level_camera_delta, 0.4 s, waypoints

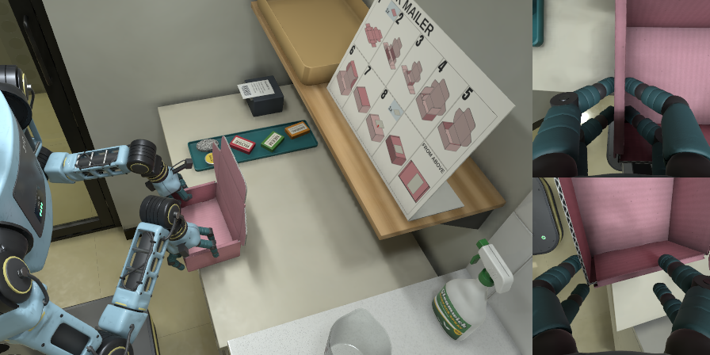R -121 1025 571, 28 96 8, 92 -29 26, 78, tips 18 -47 131, 19 47 131, -19 46 132, -19 -46 131. L -183 1056 772, 35 92 14, 37 0 -93, 3, tips 19 8 130, 19 -11 131, -19 -11 130, -19 8 131. Base. Camera 1906, 4 78 63, 100 -6 0

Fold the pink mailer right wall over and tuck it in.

R507504492500504500499t500500500i500500501m500500500r500500500 L499505501500500501497t500478487i500534478m500528482r500468478 B500500500
